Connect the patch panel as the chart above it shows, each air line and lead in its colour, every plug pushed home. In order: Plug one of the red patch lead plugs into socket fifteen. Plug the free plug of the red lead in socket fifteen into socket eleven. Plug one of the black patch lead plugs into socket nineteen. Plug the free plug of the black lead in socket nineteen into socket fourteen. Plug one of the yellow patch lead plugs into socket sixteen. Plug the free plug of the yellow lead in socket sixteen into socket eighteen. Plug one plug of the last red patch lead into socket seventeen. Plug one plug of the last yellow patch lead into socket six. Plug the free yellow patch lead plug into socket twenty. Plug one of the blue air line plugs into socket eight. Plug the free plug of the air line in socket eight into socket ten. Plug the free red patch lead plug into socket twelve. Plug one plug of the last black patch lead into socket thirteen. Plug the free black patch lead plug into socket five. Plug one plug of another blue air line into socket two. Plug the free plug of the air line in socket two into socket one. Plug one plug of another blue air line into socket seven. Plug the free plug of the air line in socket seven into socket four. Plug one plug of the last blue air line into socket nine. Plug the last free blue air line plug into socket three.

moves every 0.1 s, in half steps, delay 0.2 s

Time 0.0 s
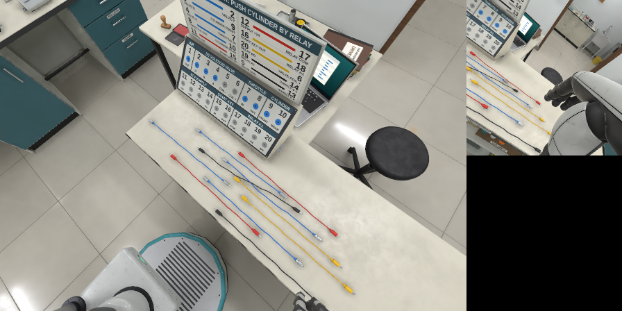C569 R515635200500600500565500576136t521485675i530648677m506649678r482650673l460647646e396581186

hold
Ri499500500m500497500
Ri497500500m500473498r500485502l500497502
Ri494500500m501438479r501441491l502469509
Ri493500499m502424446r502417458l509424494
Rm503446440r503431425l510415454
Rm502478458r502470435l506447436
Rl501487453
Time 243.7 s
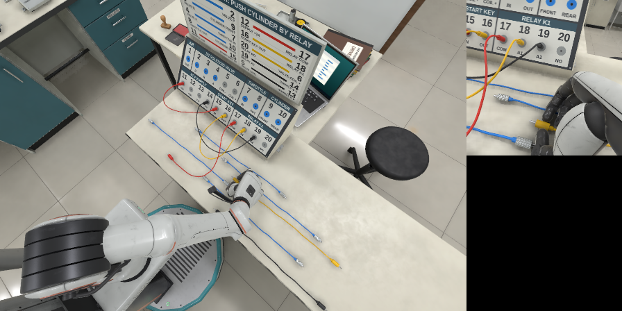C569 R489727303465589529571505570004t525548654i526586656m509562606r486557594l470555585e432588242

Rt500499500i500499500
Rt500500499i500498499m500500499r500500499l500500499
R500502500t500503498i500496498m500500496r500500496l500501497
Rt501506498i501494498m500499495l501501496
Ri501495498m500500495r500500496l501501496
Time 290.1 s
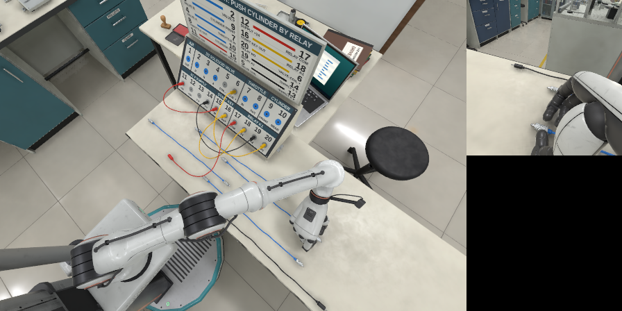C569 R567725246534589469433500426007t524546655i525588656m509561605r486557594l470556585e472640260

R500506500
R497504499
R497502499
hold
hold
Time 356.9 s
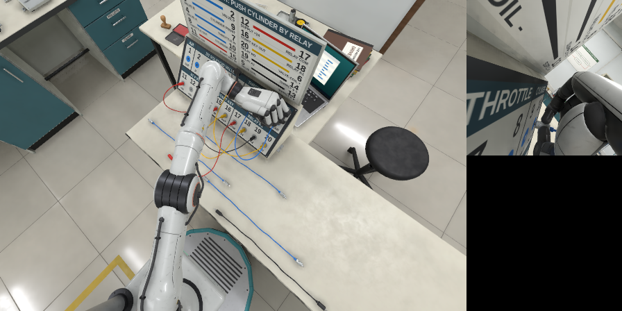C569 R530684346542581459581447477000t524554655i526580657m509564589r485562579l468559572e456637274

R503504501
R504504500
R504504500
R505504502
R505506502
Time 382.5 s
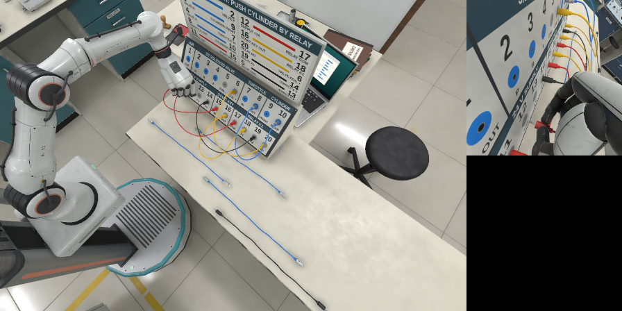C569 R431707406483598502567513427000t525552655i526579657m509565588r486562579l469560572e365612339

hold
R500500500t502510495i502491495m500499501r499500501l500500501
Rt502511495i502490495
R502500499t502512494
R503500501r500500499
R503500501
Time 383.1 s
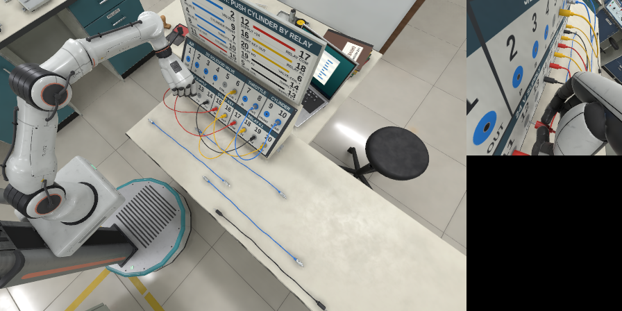C569 R431708406483598502567513427000t525552655i526579657m509564589r485561580l468560572e366613339

R503500501i502489495
R502500499
R502500499
R502500499
R502500499
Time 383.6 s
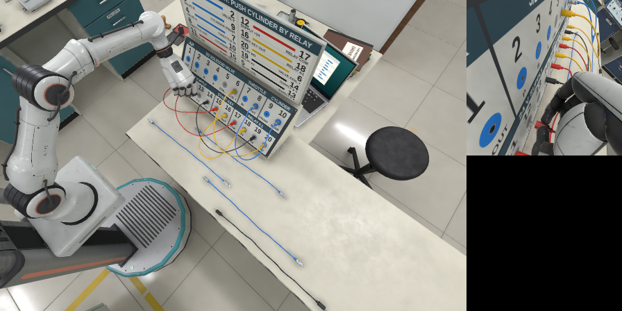C569 R432708407483598502567513427000t525552655i526579657m509564589r485561579l468560572e366614340

R500500500
Rt502513494i502488494
Rt502516492i502486492
Rt503518491i503484491
Rt503520489i504482489
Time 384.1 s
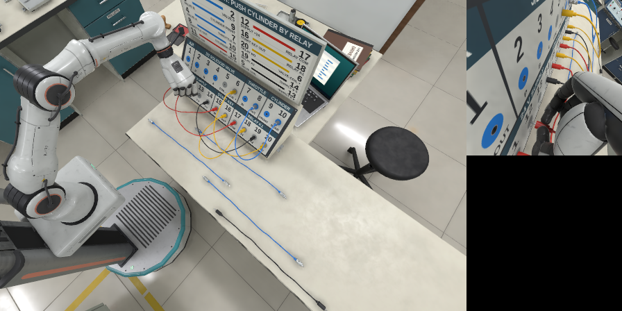C569 R432709407483598502567513427000t525552655i526579657m509564589r485561579l468560572e366614340

R502500499t504523487i505479487
R504498500t504524486i505478486
hold
R505498502
R505498502
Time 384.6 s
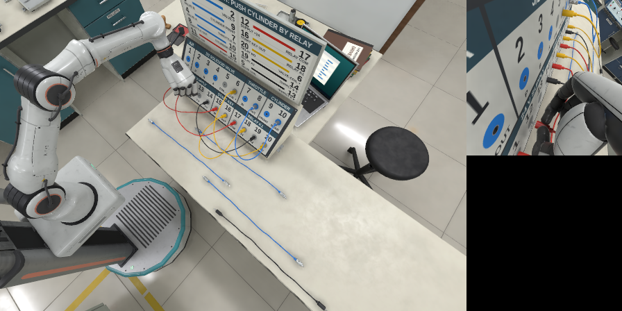C569 R432709407483598502567513427000t525553655i526579657m509564589r485561579l468560572e366615340

R505498502
R505498502
R505500502
R505500502
R506500504
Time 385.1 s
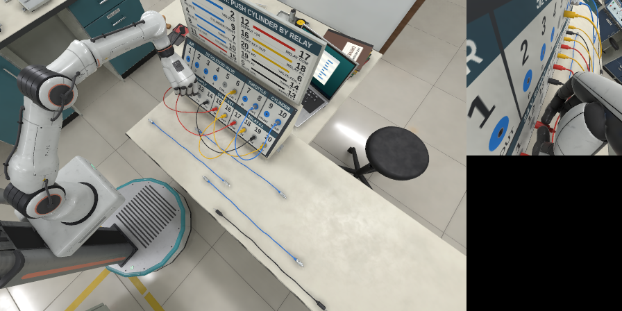C569 R433709408482598502567513427000t525553655i526579657m509564589r486561579l468560572e367616341

R504502505
R504502505
R504502505
R504504505
R504504505
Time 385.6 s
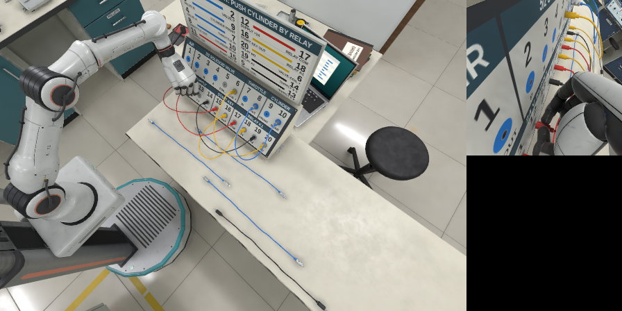C569 R433709409483598502567513427000t524553655i526579657m509564589r486561579l468560572e367617342

R504504505
R504504505
R504504505
R504504505
R505506507
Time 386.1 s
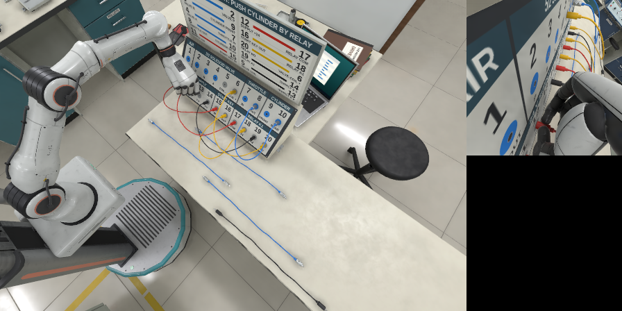C569 R434710409483598502567513427000t524553655i526579657m509564589r486561579l468560572e368618342

hold
R505506507t504523487i505477485
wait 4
R501504504
R501502502
R500502500
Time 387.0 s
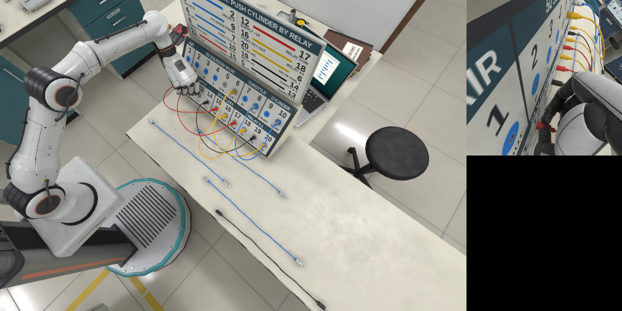C569 R434710410483598502567513427000t522553654i526579657m509564589r485561579l468560572e368619342

R499500498
R497498497
R496496495
hold
hold
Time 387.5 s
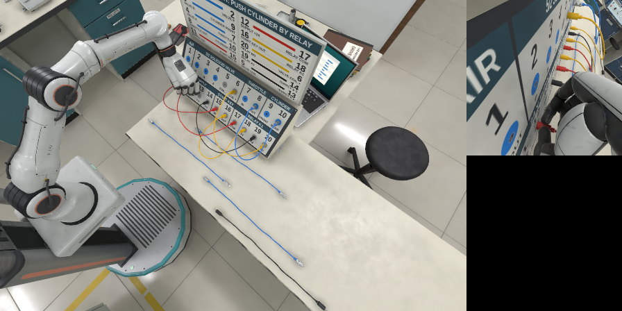C569 R434710410483598502567513427000t523553654i526579657m509564589r486561579l468560572e368618342

hold
hold
R497496497500500500500
hold
hold
R499498498
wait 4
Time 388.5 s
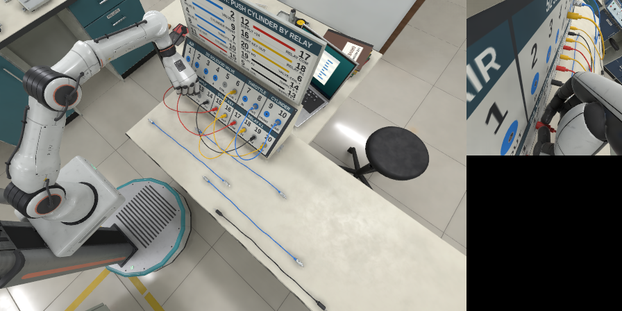C569 R434710409483598502567513427000t523553655i526579657m509564589r485561579l468560572e368618342

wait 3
Rt502517491i503483490
Rt501505498i501495498
Rt499499500i499500500
Rt499498500i497501500
R499500498t500498500i499502500
Rt500497500i499502500
Rt500494500i498507499m500499503r500499502l500499502
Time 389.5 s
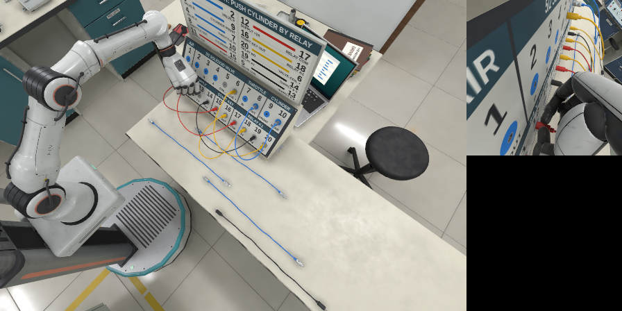C569 R434710409483598502567513427000t523552655i527580658m509564589r486561579l468560572e368618342

Rt501494500i499508499m500499508r500498506l501497504
Rt501497500i499505499m500498510r501495507l501497508
Rt501500500i500501500m499499510r500498508l501499504
Ri500499500m499500507l501500502
Rm500500503r500501505l501500502
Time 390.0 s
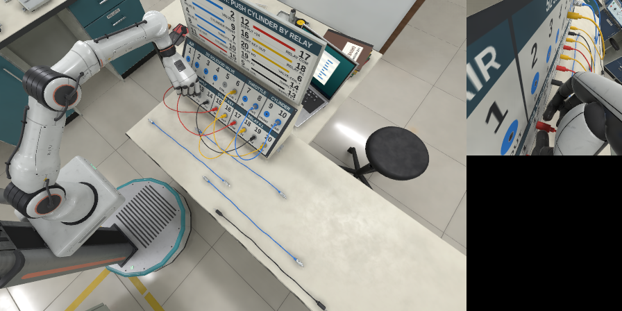C569 R434710410483598502567513427009t524545655i525589657m509562597r486558585l469557577e368618342

Rm500501503r500500503
Ri500499500r500500503l500500502
Rr500499502l500500502
R499494496m500500501l500500502
R494476490
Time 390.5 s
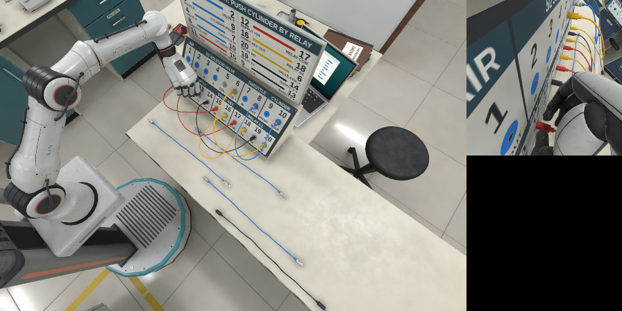C569 R434710409483598502567513427008t524546655i525588657m509562604r486558592l469557581e368618342

R491456482l501499502
R490440474
R492436467501496502500
R494442451501490504500
R498452434502486506500
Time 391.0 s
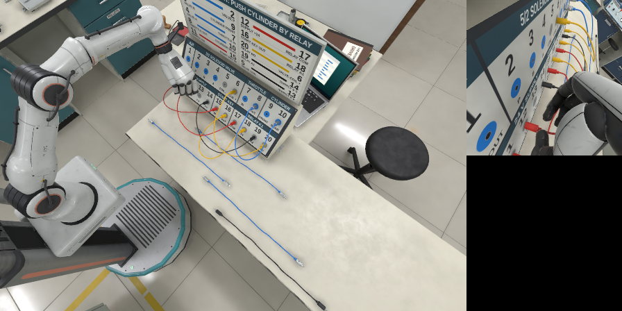C569 R432700406483598502568514428008t524546655i525588657m509562605r486557594l470556584e365609336

R502464426502482506500
R503470424503480507500
R503474424503478507500
R505478423504478505500
R507482422504478505500
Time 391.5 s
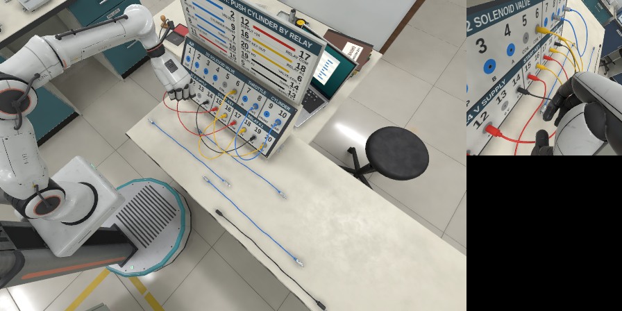C569 R432689388477597503577520440008t524546655i525588657m509562605r486557594l470555584e359593318

R511484423504478505500
R515486421504478505500
R516490423504478505500
R517494423503478503500
R517496423503476501500
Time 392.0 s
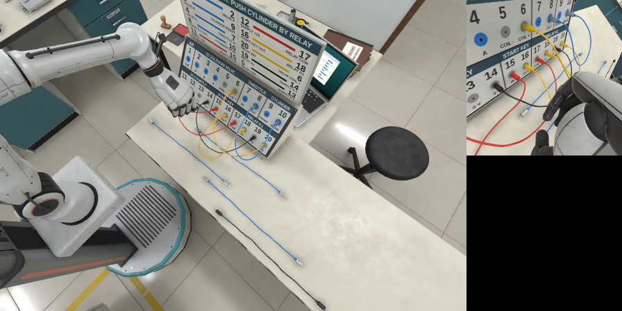C569 R434685366471596502588527460008t524546655i525588657m509562605r486557594l470555584e352584301

R520498424504476500500
R521500426505478502500
R523500425505478502500
R525502426504478500500
R525504426506478498500
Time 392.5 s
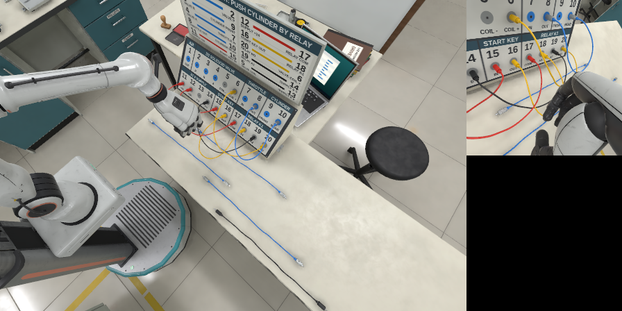C569 R439685346468595499593531482008t524546655i525588657m509562605r486557594l470555584e347581289

R525506426506478498500
R525506431506480500500
R524508433504480500500
R521508438504480499500
R521508443506482498500
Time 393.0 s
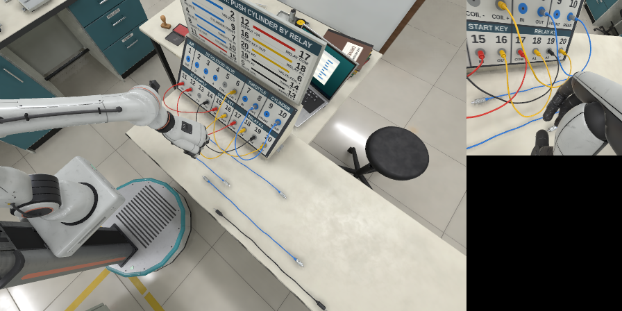C569 R446687327468595498595532503008t524546655i525588657m509562605r486557594l470555584e345580285

R520510445506484500500
R518510446506484500500
R519510448508484499500
R520510452508484499500
R518514452508484499500
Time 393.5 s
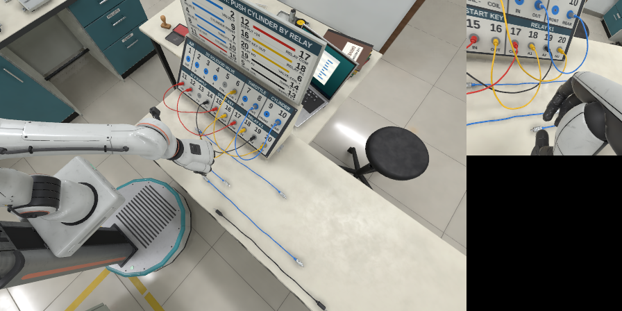C569 R452690310469595498592531523008t524546655i525588657m509562605r486557594l470555584e349580281

R518516452510484498500
R518514452510486498500
R517516455510486498500
R516518457513484499500
R520520456513484499500
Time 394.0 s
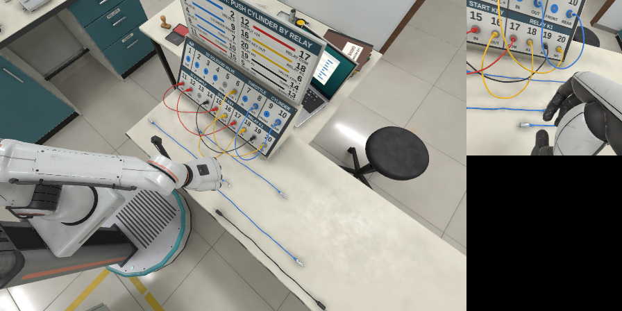C569 R457693298469595502588528538008t524546655i525588657m509562605r486557594l470555584e355582279

R521522453515484499500
R519526454517484500500
R521530455519484499500
R521534455519484499500
R522534457522484500500
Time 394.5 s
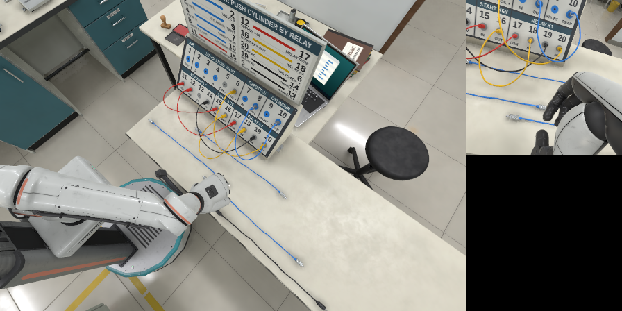C569 R463700285469594511580520557008t524546655i525588657m509562605r486557594l470555584e370588270

R521538455522482500500
R521542455522482500500
R520548458522484500500
R519558465519488499500
R514564475513490499500
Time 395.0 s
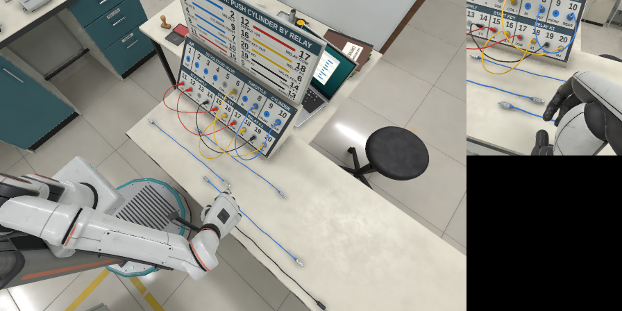C569 R469711274467591524569506572008t524546655i525588657m509562605r486557594l470555584e388603258

R506554487
R499534498502500499500
R496514501
hold
hold
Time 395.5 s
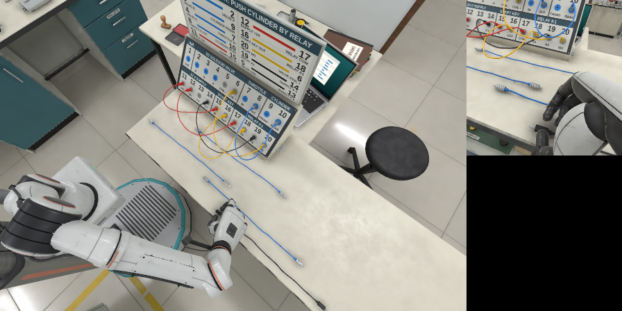C569 R472724269465589530564500577008t524546655i525588657m509562605r486557594l470555584e396613253

hold
hold
hold
R499498503
hold
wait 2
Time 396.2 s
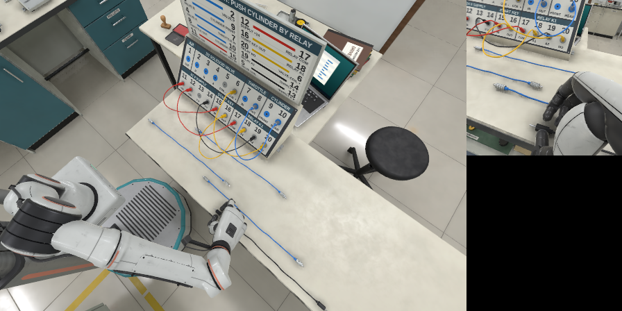C569 R472724270465589529565500576008t524546655i525588657m509562605r486557594l470555584e396612253

R498500501498498501500
R499502503498496501500
R499504503498496501500
R498506501499496503500
R498506501
R498506501
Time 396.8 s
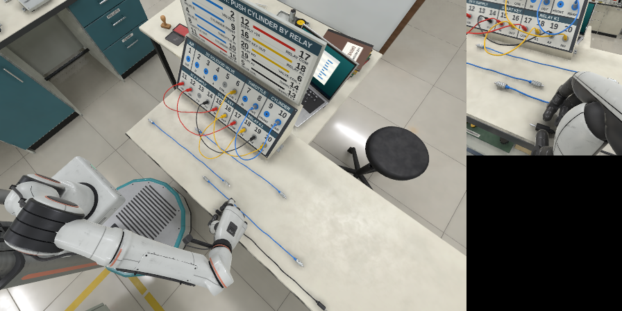C569 R472725270464589527563501578008t524546655i525588657m509562605r486557594l470555584e396613254

R498506501
hold
hold
hold
R498500501
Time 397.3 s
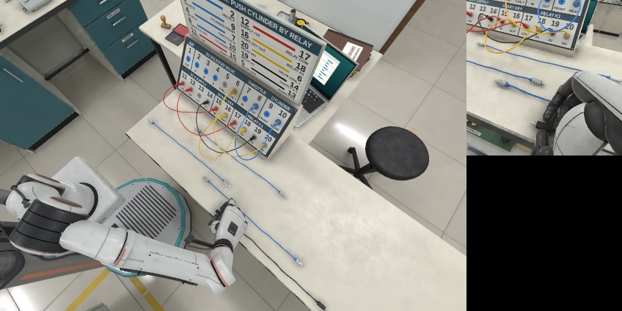C569 R472727270463589527562502578008t524546655i525588657m509562605r486557594l470555584e398615253

hold
R498502501
hold
R498500501
R498502501i500499500
hold
Ri500499500
hold
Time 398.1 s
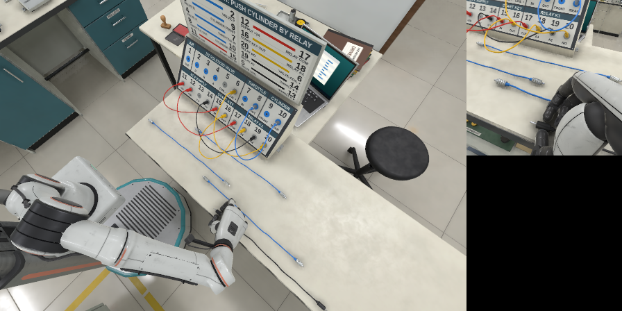C569 R472728270463589527562502578007t525546655i525587656m509562605r486557594l470555584e398615253

hold
Rt500505500i501495500
hold
Ri500495500
Rt499503500i500495500
Rt500498500i500499500
Rt500501499i500498499m500500498r500501498l500500499
Rt500503498i500496498m500499495r500500496l501500496
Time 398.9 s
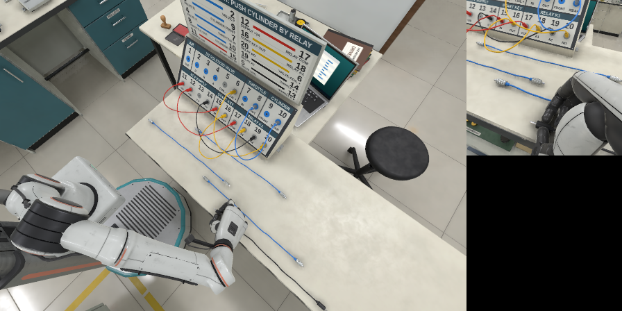C569 R472728270463589527562502578000t525550655i526581657m509562605r486557594l470555584e398615253

Rt500504498i500496498r500500496
Rt500506498i501495498m500500495r500500496l501501496
Rm500500495r500500496l501501496
Rt500503499i500498499r500500496
Ri500497499m500500496r500501496l500501497
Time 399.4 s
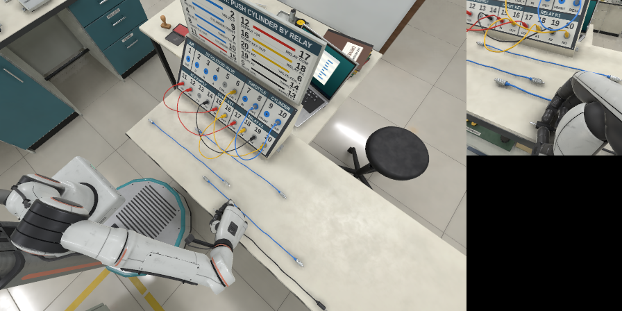C569 R472728270463589527562502578000t525551654i526580656m509561598r486557588l470556579e398615253

Rt500504499m500500496r500501496l500501497
R498496501t501508497i501493497m500501497r499501497
R498492501t501513494i502488494m500501497r499502498l500501498
R498486501t501511495m500502498r499502498l500501498
R498482501t501508497i501492496m500501497r500502498l500501498
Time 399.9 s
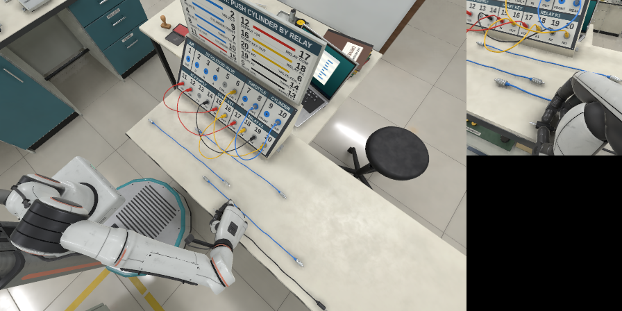C569 R472727270463589527562502578000t525552654i526580656m509562593r486558583l470558575e398615253

R498480501t501506498i501494498m500501498r500502498l500501498
R500480500m500501498r500502498
R500484500i501494497
R498492501
hold
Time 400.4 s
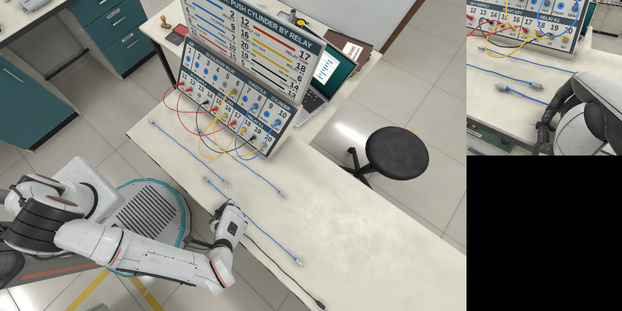C569 R472723270463589527562502578000t524552654i526580657m509564589r486561580l469559572e396613254

hold
hold
R490486512494504500500
R483470528487508501500
R475454542483512500500t501507497i501493496
R470448550479512502500t502508496i502492495
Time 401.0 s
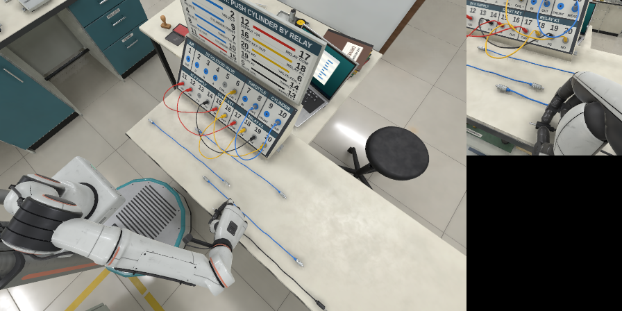C569 R471722271463589526563503577000t524552654i526580657m509564589r486561580l469559572e395611255

R467446553479512502500t502510496i502490495
R467448553480514499500t502511495i502489495
R464450552482512498500t501513494i502488494
R461452554483510500500t502514493i503487493
R458456553485510501500
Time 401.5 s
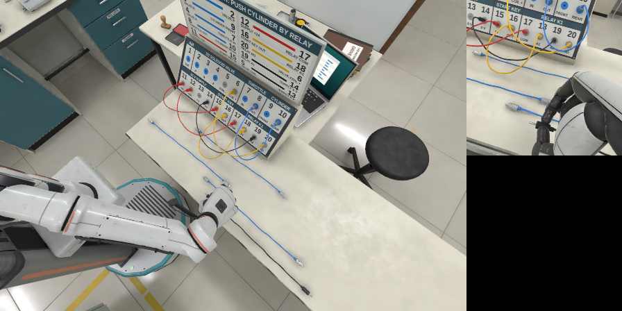C569 R464709283465592515572517567000t525552654i526579656m509564589r486561579l469559572e379594267

R456458553487510501500t502515493i502486492
R454458552489510500500
R452458553489510500500
R453460550491508499500
R451462551491508499500
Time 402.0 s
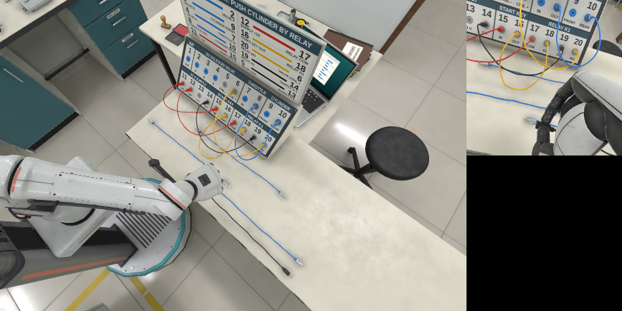C569 R453698297466594505579525556000t525552654i526579656m509564589r486561579l469559572e359583276

R451464551491508499500
R451464551491508499500
R451464551491508499500
R450466549493508498500
R450466549494508500500
